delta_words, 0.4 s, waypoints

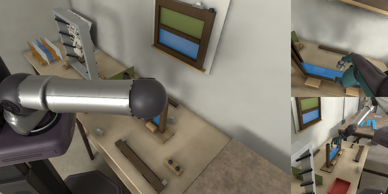R -4 718 723, -21 92 31, 84 1 55, 26, tips 15 26 124, 23 68 126, 6 67 125, -10 40 66, -21 39 60. Camera 845, 0 68 73, 100 0 0

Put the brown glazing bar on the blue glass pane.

R right 7 up 37 away 11 ccw 1 tipright 1 open 40t500476500i501523500m500524500r500500500l500500500
